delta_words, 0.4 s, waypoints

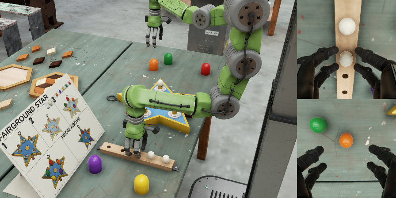R 34 765 1661, 0 100 0, -34 0 -94, 82, tips 18 -49 147, 18 49 147, -18 49 147, -18 -49 147. L -45 896 949, 0 100 1, -34 0 -94, 28, tips 19 22 146, 18 -22 147, -18 -22 147, -18 23 147. Base. Camera 941, 0 57 82, 100 0 0

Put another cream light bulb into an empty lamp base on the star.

R right 0 open 1t500500500i500500500m500500500r500500500 L right 0 tipaway 0 close 10t500495500i500505500m500505500r500495500 B500500500
